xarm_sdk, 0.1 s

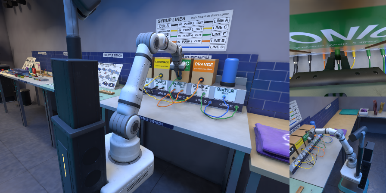R 707 94 209, 49 7 -87, 15 -99 0, 15. Base. Camera -331 -458 348, 72 64 -27, 67 -74 4
arm.set_servo_cartesian([707.1, 93.8, 209.4, 179.8, -29.9, 8.6])
arm.set_gripper_position(112)
base.move(0.0, 0.0, 0.0)

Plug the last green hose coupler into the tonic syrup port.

arm.set_servo_cartesian([704.9, 92.6, 210.0, 179.6, -29.6, 8.6])
arm.set_gripper_position(228)
base.move(-0.1, 0.0, 0.0)
